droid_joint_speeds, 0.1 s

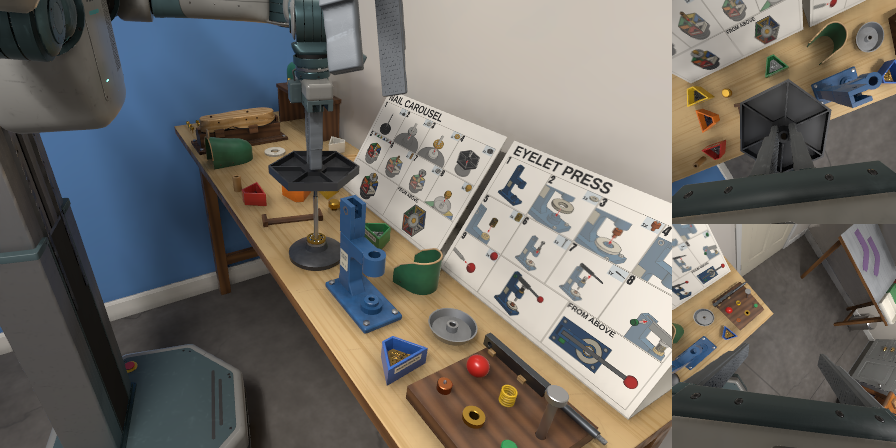R joints -7 134 7 113 107 -83 62, 458 -558 491, 0 -42 -91, -57 -74 34, 128. L joints 86 2 -90 100 86 -91 98, 489 -121 226, 0 1 -100, 0 -100 -1, 19. Torso joints 849. Base. Camera 331 -933 574, 21 83 -52, 97 -24 1

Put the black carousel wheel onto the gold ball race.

[0.00, 0.00, 0.00, 0.00, 0.00, 0.00, 0.00, 0.00, -0.08, -0.02, -0.06, -0.04, -0.08, 0.05, -0.01, 1.00, 0.000, 0.000, 0.000, 0.00]
